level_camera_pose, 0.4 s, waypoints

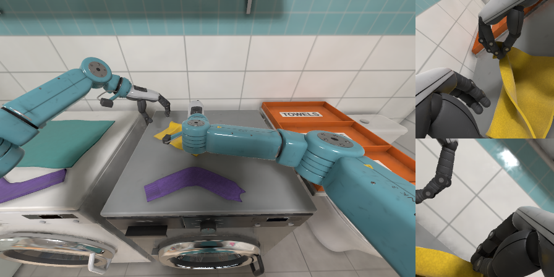R -43 291 465, 0 76 65, 0 -65 76, 0, tips 14 43 123, 20 46 123, 3 56 125. L -196 288 476, 12 98 13, -88 17 -45, 52, tips 15 -14 124, 21 -80 125, 4 -81 125. Base. Head 0 40. Camera 396, 0 65 76, 100 0 0
R489573366500576565500435576000t500500500i500500500m500500500 L451572369512598513412517455052t500500500i500500500m500500500 B500500500 E500500

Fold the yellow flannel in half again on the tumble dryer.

Rt505528485i499484491m502489495 L453572370522597506428520434052i500501500 E501500
